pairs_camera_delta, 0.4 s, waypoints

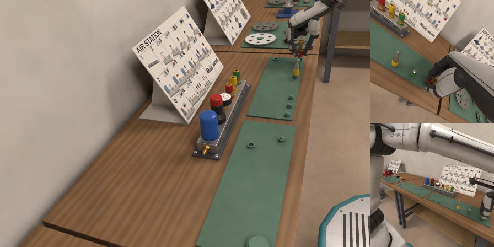R 464 -292 1239, 13 80 58, -92 -12 36, 10, tips 22 49 177, 33 81 178, 9 80 178, -14 58 82, -30 58 74. Base. Camera 598, -13 -80 -58

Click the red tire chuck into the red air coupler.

position x=-3 y=-16 z=-12 rotation rx=-0.1 ry=+0.7 rz=+0.4 grip=-10 thumb thumb_x=+1 thumb_y=+11 thumb_z=-3 index index_x=-1 index_y=-6 index_z=-2 middle middle_x=+0 middle_y=-7 middle_z=-3 ring ring_x=+0 ring_y=+2 ring_z=-3 little little_x=+0 little_y=+1 little_z=-2 | base forward=+0 left=+0 turn_left=+0.0
